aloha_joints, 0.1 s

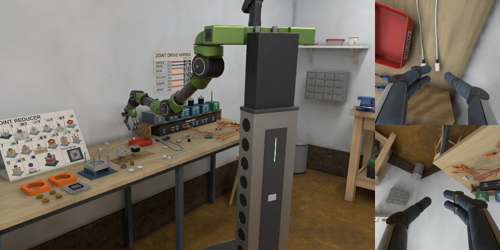R joints 23 3 138 -46 -80 -98, 492 -494 1093, 69 -41 -59, 34 91 -23, 23, tips 0 -20 145, 12 20 146, -12 20 146. L joints 17 44 57 -8 -61 -163, 751 435 899, 2 -4 -100, 85 52 0, 25, tips 0 22 145, 12 -20 147, -12 -20 147. Torso joints 599. Base. Camera -1358 964 1443, 89 -39 -24, -40 -91 0
[0.300, 0.766, 0.992, -0.138, -1.072, -2.851, 0.20, 0.000, 0.022, 0.145, 0.012, -0.020, 0.147, -0.012, -0.020, 0.147, 0.403, 0.047, 2.410, -0.795, -1.398, -1.703, 0.18, 0.000, -0.020, 0.145, 0.012, 0.020, 0.146, -0.012, 0.020, 0.146, 0.599, 0.000, 0.000, 0.000]

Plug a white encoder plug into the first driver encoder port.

[0.299, 0.763, 0.986, -0.144, -1.060, -2.838, 0.20, 0.000, 0.022, 0.145, 0.012, -0.021, 0.147, -0.012, -0.021, 0.146, 0.403, 0.048, 2.409, -0.796, -1.398, -1.702, 0.19, 0.000, -0.021, 0.145, 0.012, 0.020, 0.146, -0.012, 0.020, 0.146, 0.599, 0.000, 0.000, 0.000]
